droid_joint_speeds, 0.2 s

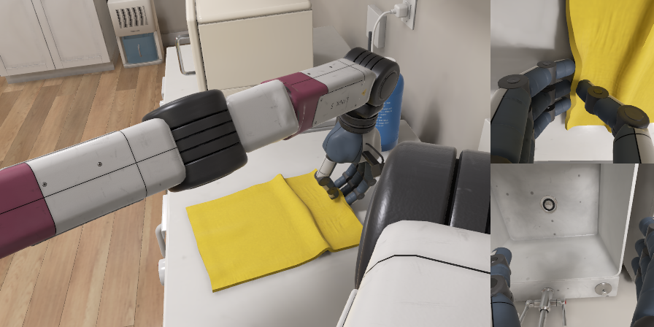R joints 145 3 55 86 142 72 149, 507 22 547, 0 0 -100, 0 100 0, 126, tips 0 -75 145, 23 74 147, 0 74 147, -23 74 147. L joints 99 21 -56 22 -131 82 152, 625 587 338, -13 9 -99, -98 -18 11, 2, tips 0 12 145, 23 -7 146, 0 -8 147, -23 -7 146. Torso joints 186. Camera 430 -74 901, 3 81 -58, 99 -11 -9

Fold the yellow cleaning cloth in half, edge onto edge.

[0.00, 0.00, 0.00, 0.00, 0.00, 0.00, 0.00, 0.00, 0.000, 0.000, 0.000, 0.000, 0.000, 0.000, 0.000, 0.000, 0.000, 0.000, 0.000, 0.000, 0.01, -0.01, 0.00, 0.01, 0.00, 0.00, 0.00, 1.00, 0.000, 0.000, 0.000, 0.000, 0.000, 0.000, 0.000, 0.000, 0.000, 0.000, 0.000, 0.000, 0.000]
